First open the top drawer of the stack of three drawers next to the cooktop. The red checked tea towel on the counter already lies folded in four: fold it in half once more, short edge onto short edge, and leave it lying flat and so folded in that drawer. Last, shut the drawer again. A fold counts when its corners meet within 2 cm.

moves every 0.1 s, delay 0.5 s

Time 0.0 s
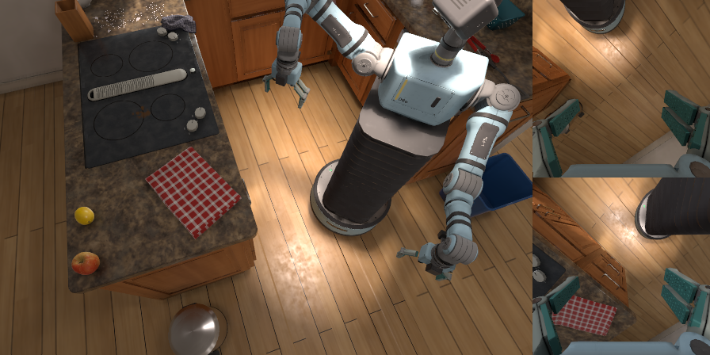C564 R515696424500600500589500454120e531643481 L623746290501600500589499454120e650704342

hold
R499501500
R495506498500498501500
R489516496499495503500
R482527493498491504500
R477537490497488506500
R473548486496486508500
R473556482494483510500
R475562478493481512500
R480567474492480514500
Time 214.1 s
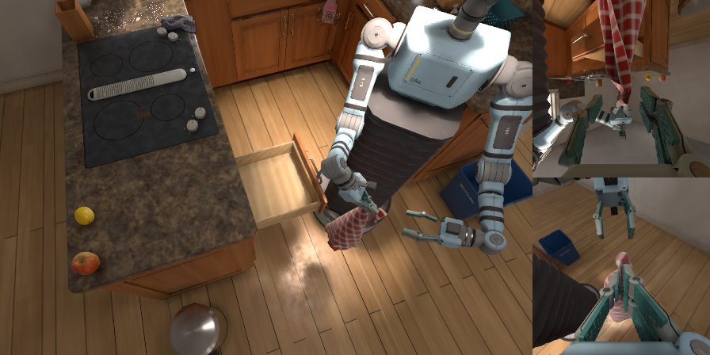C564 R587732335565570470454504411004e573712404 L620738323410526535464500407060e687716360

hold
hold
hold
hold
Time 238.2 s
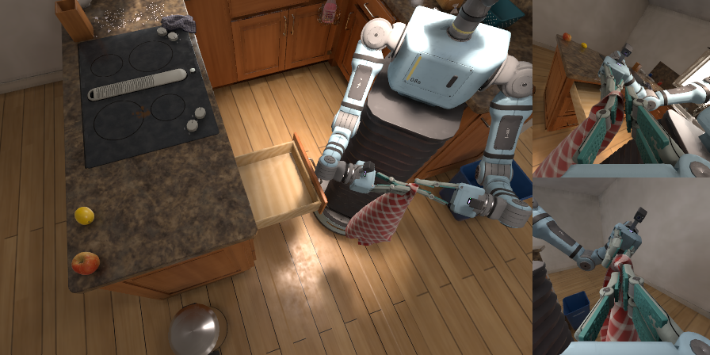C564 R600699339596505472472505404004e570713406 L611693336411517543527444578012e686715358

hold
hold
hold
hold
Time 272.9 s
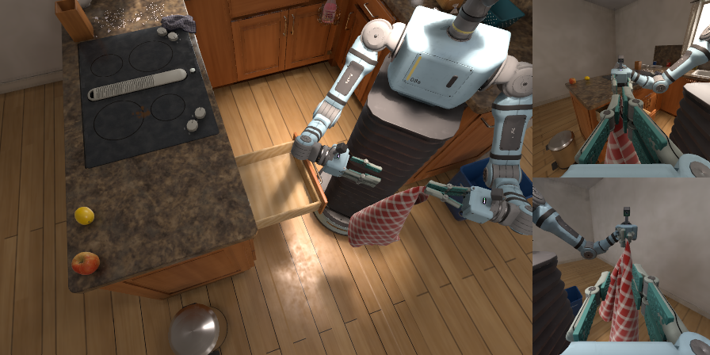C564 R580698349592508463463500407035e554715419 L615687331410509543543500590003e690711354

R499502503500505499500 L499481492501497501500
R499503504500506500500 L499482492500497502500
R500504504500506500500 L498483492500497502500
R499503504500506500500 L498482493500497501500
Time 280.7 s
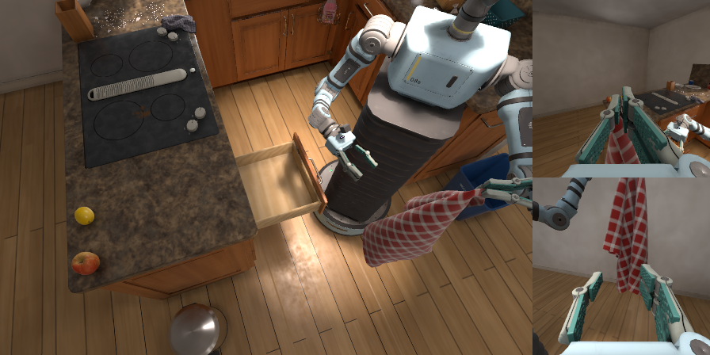C564 R577707358557508418418497443062e561726458 L610632306401500512512500599003e679681334

R494501496493500516500 L493500496500495501500
R494502496493501517500 L492500496500495500500
R494502496493501517500 L492500495500495500500
R494502496493500517500 L493500495500494500500
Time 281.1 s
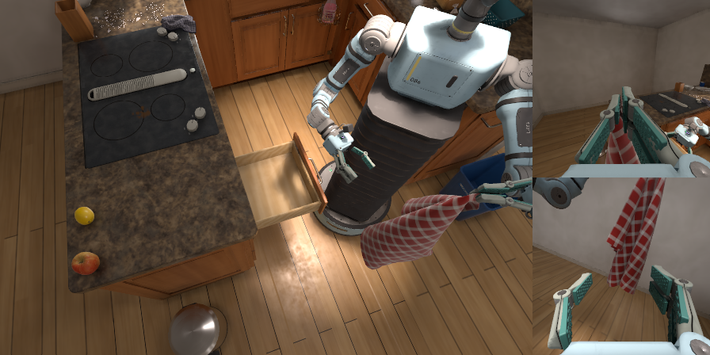C564 R575708357554514417422472444090e559726456 L607633304400500505505500600003e676682334

R494502496493500517500 L493500496500494500500
R494502496493500517500 L492500496500495500500
R493502496493500517500 L492499496500495500500
R493503496493500517500 L493499496500495500500
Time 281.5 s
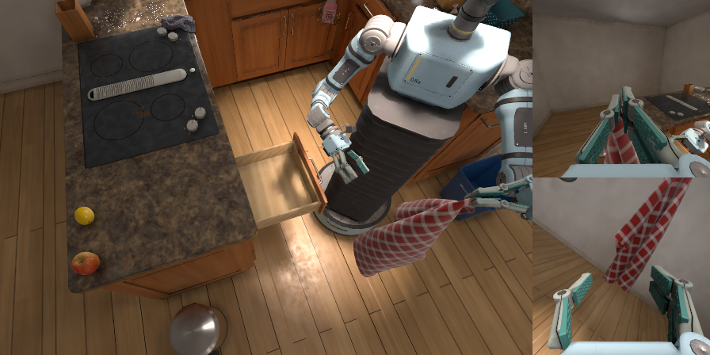C564 R572709355550518415432447449090e558726454 L603632302400500498498500600003e674682335

R494502496492501517500 L493499496500495501500
R495502496492501517500 L492500495500495501500
R496502496493500517500 L492500495500495500500
R496502495493500517500 L493500495500495500500
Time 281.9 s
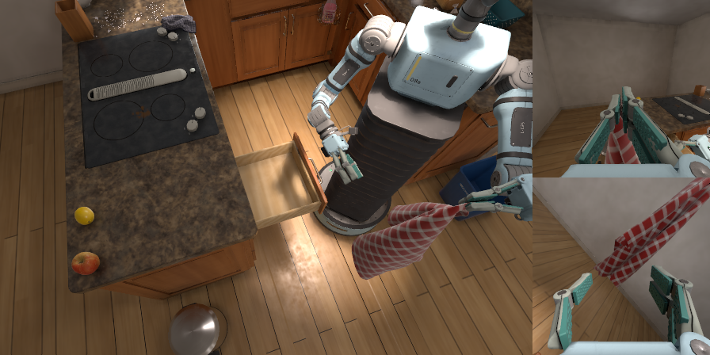C564 R570709353545521413448427455090e559726453 L600633300400500491491500600002e670683336

R496502494493501517500 L493500495500495500500
R496502494493501517500 L492500495500494500500
R496502494493500517500 L492499495500494500500
R496502494494499517500 L493499496500495500500
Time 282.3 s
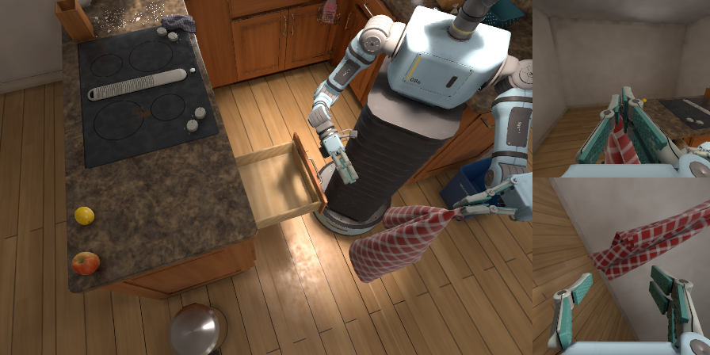C564 R567711351540522411469412465090e560726453 L597632298401500484484500599002e667684337

R496502495496499517500 L493500496500495500500
R497502494497499518500 L493500496500495500500
R497502494497499519500 L493499496500495500500
R497503493498498518500 L493498496500495500500
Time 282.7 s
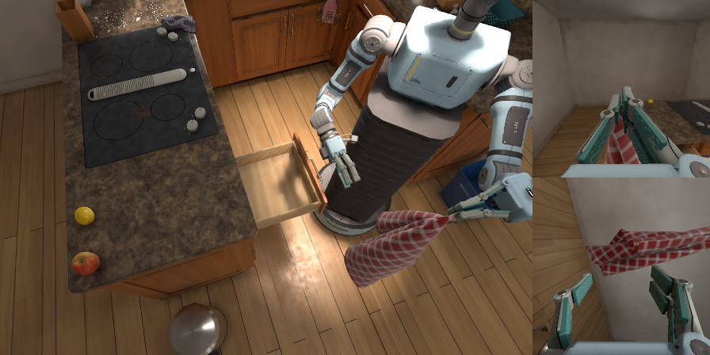C564 R565712348534521408493403475090e563727451 L593633295403500477477500597002e662684338

R498503493498498518500 L492499495500494500500
R498503493498498518500 L492500495500494500500
R498502493498498518500 L492500496500495500500
R499503492498498518500 L493499496500495500500
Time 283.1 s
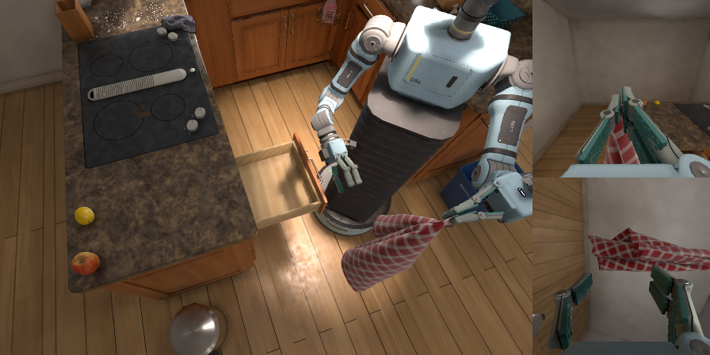C564 R563713345529523407522404483090e565728448 L590633293405500469469500595002e657684340

R499503492498498518500 L493499495500495501500
R500502492498498519500 L493500495499495501500
R500502492498498518500 L493500496499495500500
R500502492498498518500 L493500496500495500500
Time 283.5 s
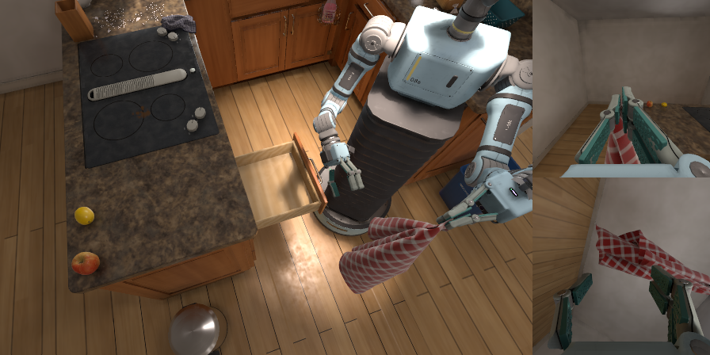C564 R562714343526527407544411486090e567728444 L587632291407501463463500593002e654684341

R500503492498499518500 L492500496500495500500
R500503492498499518500 L492500496500494500500
R500503491498498518500 L492499496500494500500
R500503492498498519500 L493499495500495500500
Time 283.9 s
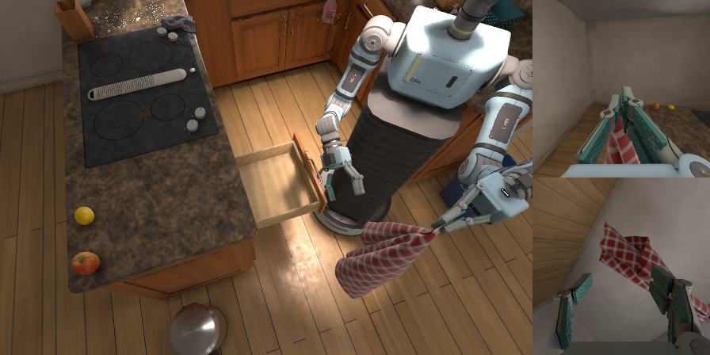C564 R562715339521531407567426491090e571728440 L583632289410500457457500590002e649684343

R500503492497498518500 L492500495500495500500
R500503492497498518500 L493500495500495500500
R501502493498498518500 L493500496500495501500
R500502494498499517500 L493500496500495501500
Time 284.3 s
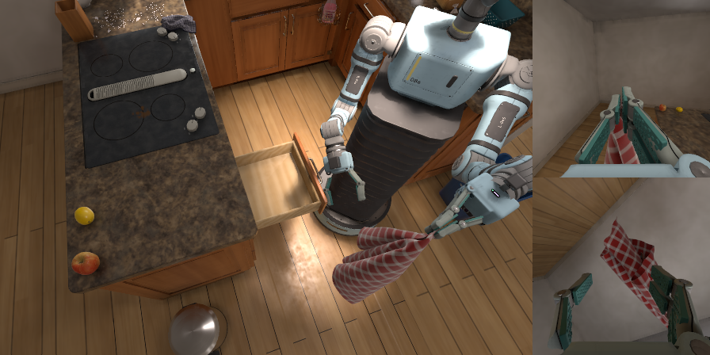C564 R562717335515532407585447495090e576729435 L580633287413500451451500587002e645683345

R500502494498499514500 L493500496500495500500
R500502496499499508500 L496499498
hold
hold
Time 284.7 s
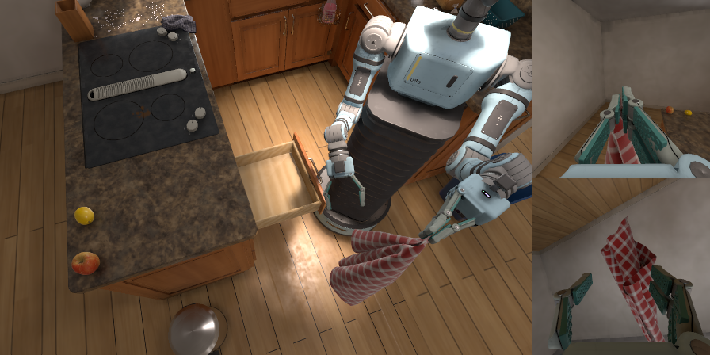C564 R561718331510532406596471500090e581728432 L577632285417501444444500583002e641682347

hold
hold
hold
L500500500
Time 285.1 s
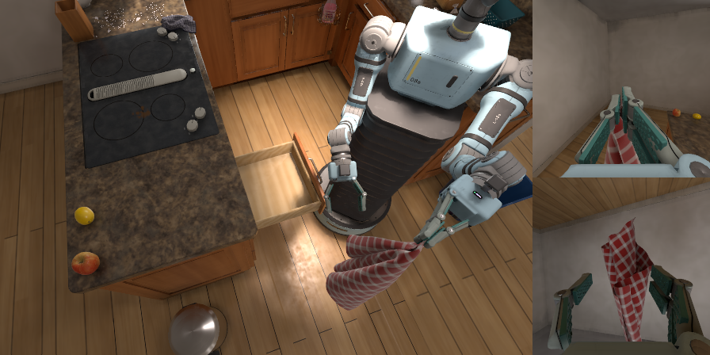C564 R561719329505531405600491503090e585728430 L574633283420500440440500580002e638681349

hold
hold
hold
hold
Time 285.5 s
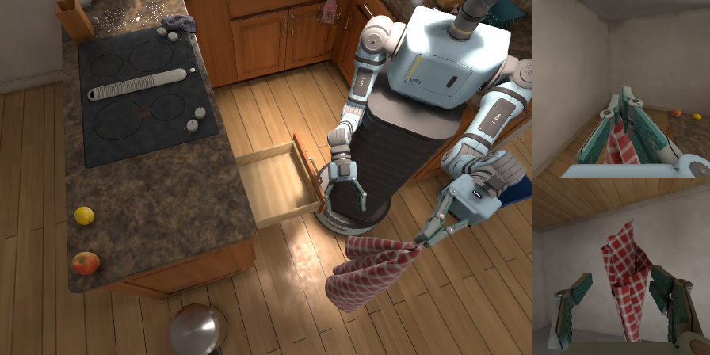C564 R561719329505531405600491502090e585728430 L574632283420500440440500580002e638681349

hold
hold
hold
hold
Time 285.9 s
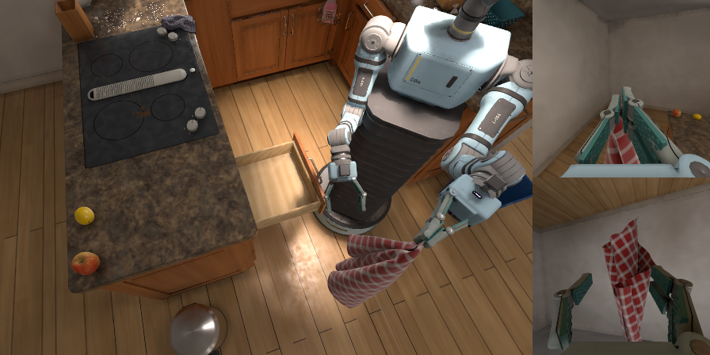C564 R561719329505531405600491502090e585728430 L574633283420500440440500580002e638681349

hold
hold
hold
hold
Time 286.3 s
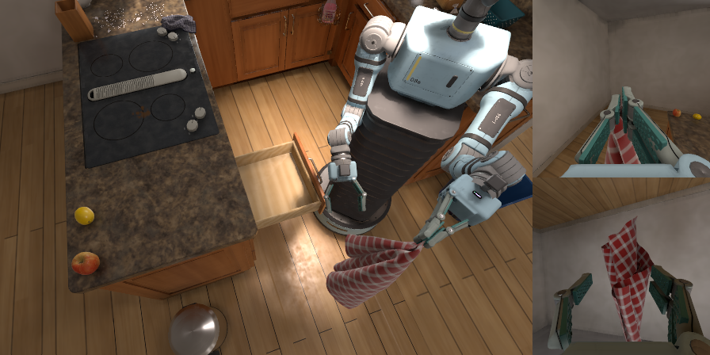C564 R561719329505531405600491502090e585728430 L574633283420500440440500580002e638681349

hold
hold
hold
hold
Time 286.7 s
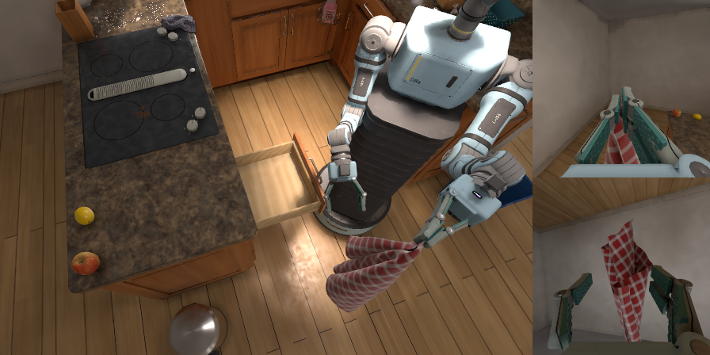C564 R561719329505531405600491502090e585728430 L574633283420500440440500580002e638681349

hold
hold
hold
hold
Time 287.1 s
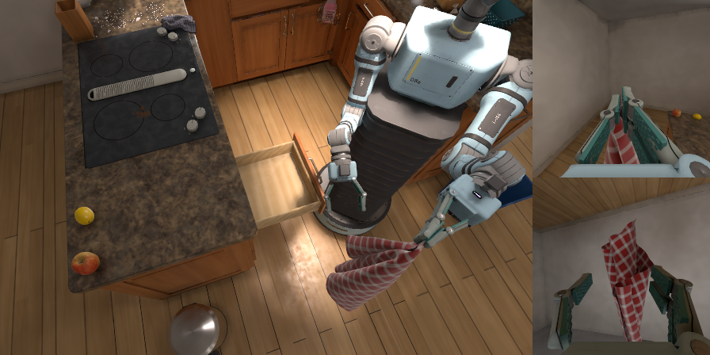C564 R561719329505531405600491502090e585728430 L574633283420500440440500580002e638681349

hold
hold
hold
hold
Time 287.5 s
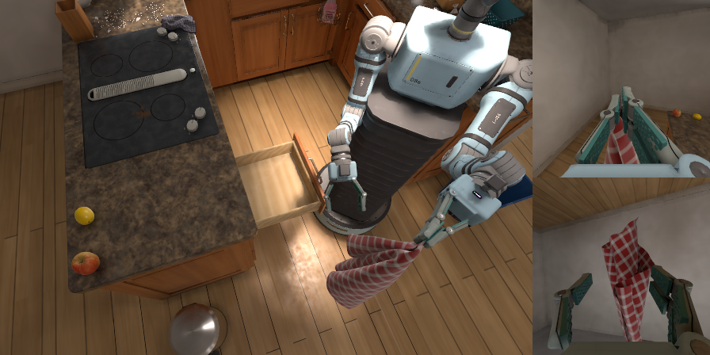C564 R561719329505531405600491502090e585728430 L574633283420500440440500580002e638681349

hold
hold
hold
hold
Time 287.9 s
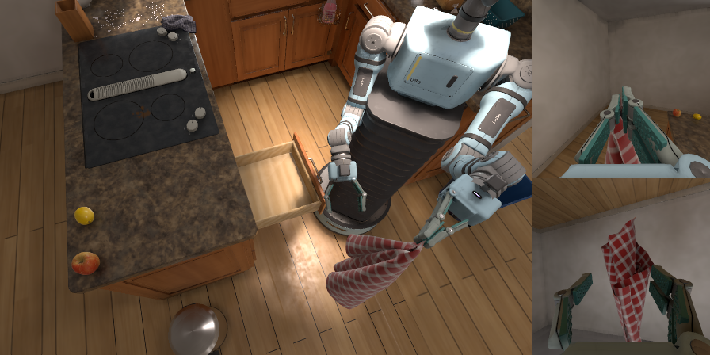C564 R561719329505531405600491502090e585728430 L574633283420500440440500580002e638681349

hold
hold
hold
hold
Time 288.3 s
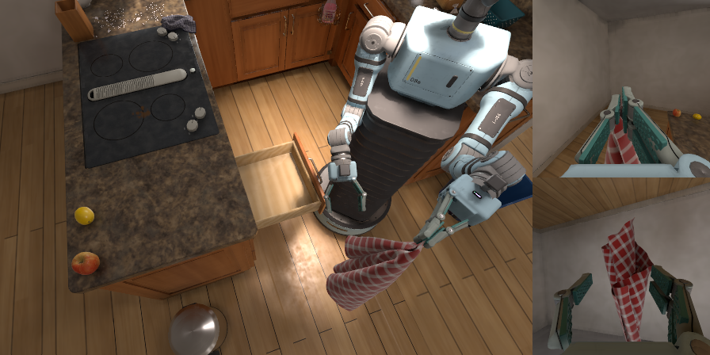C564 R561719329505531405600491502090e585728430 L574633283420500440440500580002e638681349

hold
hold
hold
hold
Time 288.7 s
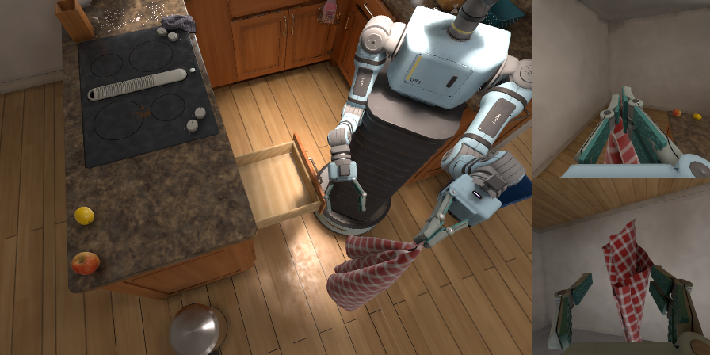C564 R561719329505531405600491502090e585728430 L574633283420500440440500580002e638681349

hold
hold
hold
hold
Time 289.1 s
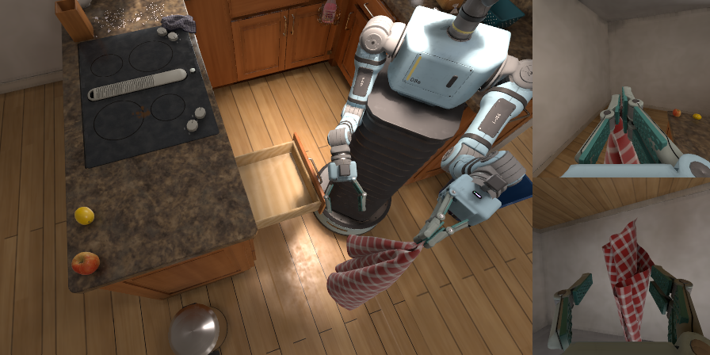C564 R561719329505531405600491502090e585728430 L574633283420500440440500580002e638681349

hold
hold
hold
hold
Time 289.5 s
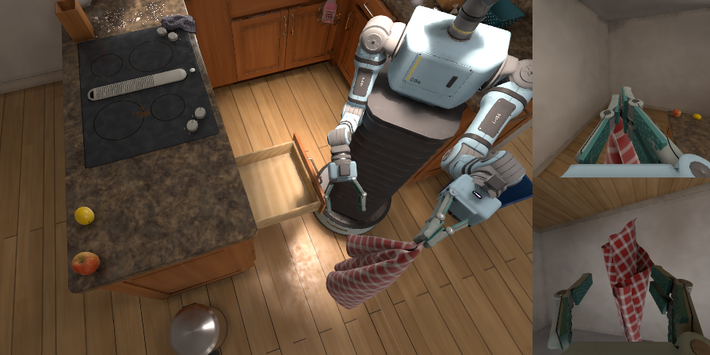C564 R561719329505531405600491502090e585728430 L574633283420500440440500580002e638681349

R499501506499496500470 L502493512500505500500
R498504511497491500500 L505486523500511500500
R496505515496487500500 L506482530499516500500
R495506517495486500500 L507480532499518500500
R495507519495485500500 L507480533500519500500
R495507519496485499500 L506482531500518500500
R495507519496485499500 L507481531500518500500
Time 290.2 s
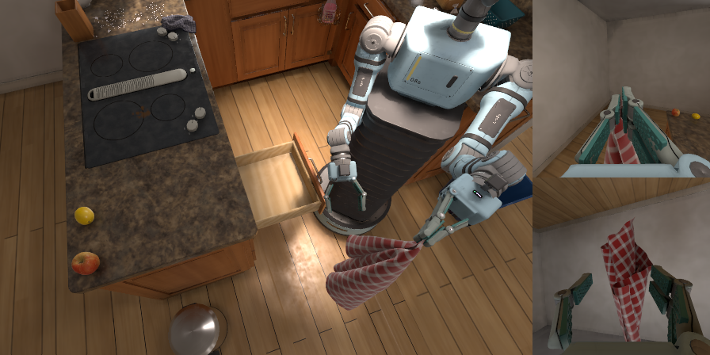C564 R561719330507531405600491505086e583728432 L574632285419500441441500581002e638681349

R495508519495485500500 L507480531500519500500
R495507519495485500500 L507481531500519500500
R495506519495485500500 L507481532500519500500
R495506519496485500500 L507481532500519500500
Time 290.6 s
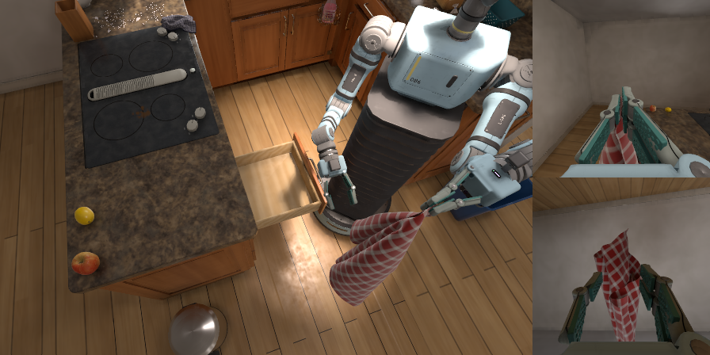C564 R560722337526525407597492524060e569728441 L577624298408500461461500592002e643678345

R496506518496485500500 L507481531500519500500
R496507518495485500500 L508481530500518500500
R496507518495485499500 L508481530500518500500
R496506517496487499500 L508482529500517501500
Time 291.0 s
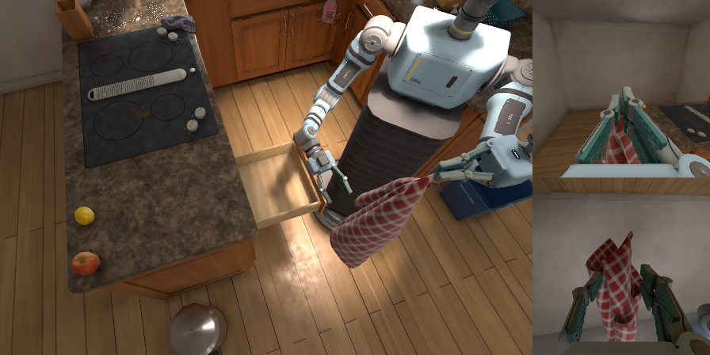C564 R557725345545519413589494545060e558725448 L580616310401500485485500599002e647672340

R498504513497490500500 L507485526500514501500
R499502507 L504490516500509500500
R500501502500497500500 L502496507
R501500500
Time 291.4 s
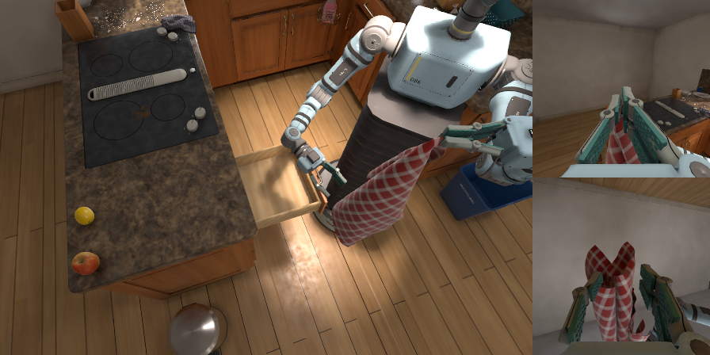C564 R555728352563513424577497563060e551722448 L582609323401500510510500599002e650665338

hold
hold
hold
hold
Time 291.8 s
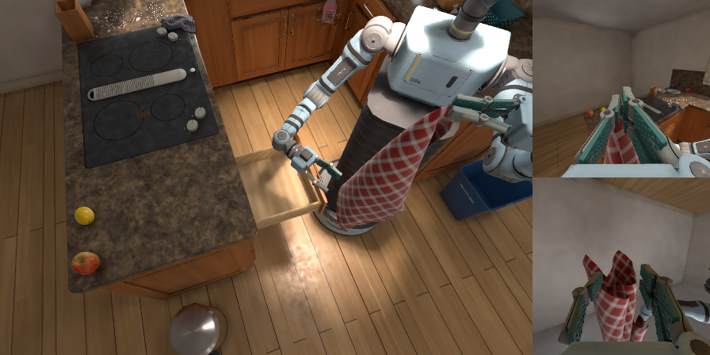C564 R554730358573509433568500574060e548720445 L585603333404500529529500596002e650659337

hold
hold
hold
hold
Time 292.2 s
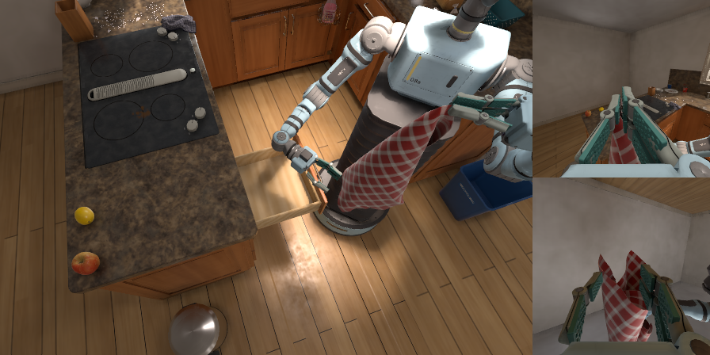C564 R554730358574509434567500575060e547719445 L585603333405500530530500595002e650658337

hold
hold
hold
hold
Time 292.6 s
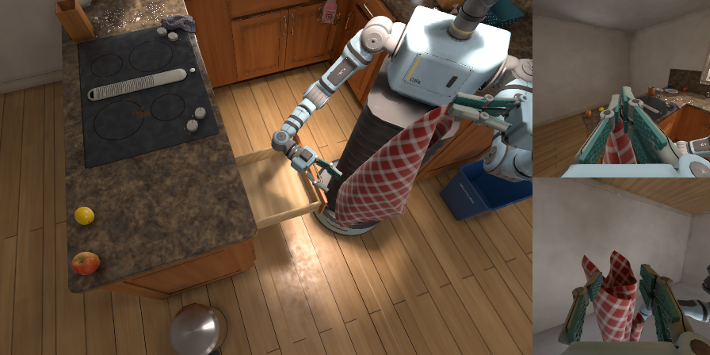C564 R554730358574509434567500575060e547719445 L585603333405500530530500595002e650658337

hold
hold
hold
hold
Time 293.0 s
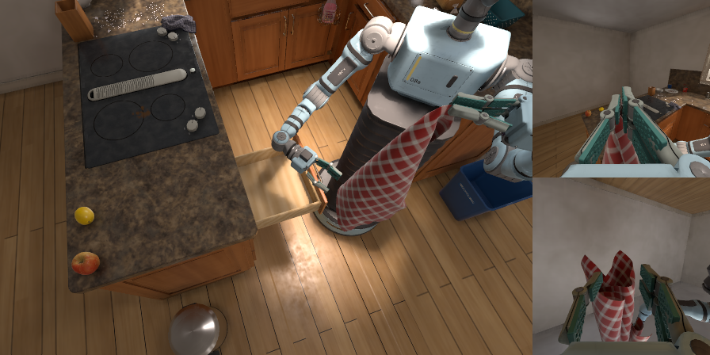C564 R554730358574509434567500575060e547719445 L585603333405500530530500595002e650658337

hold
hold
hold
hold
